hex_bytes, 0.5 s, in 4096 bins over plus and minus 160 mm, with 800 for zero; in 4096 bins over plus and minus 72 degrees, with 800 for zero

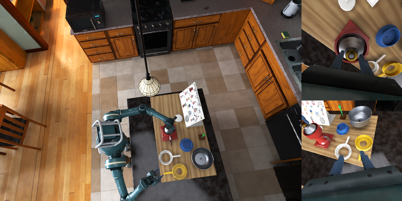R -30 1681 37, 59 70 39, 55 1 -84, 49. L 73 1737 457, 0 100 0, 57 0 -82, 45. Base. Camera 2900, -6 91 40, 100 7 0

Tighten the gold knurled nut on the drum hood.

8008008008008008008D58037FB7FF802802176976800800800
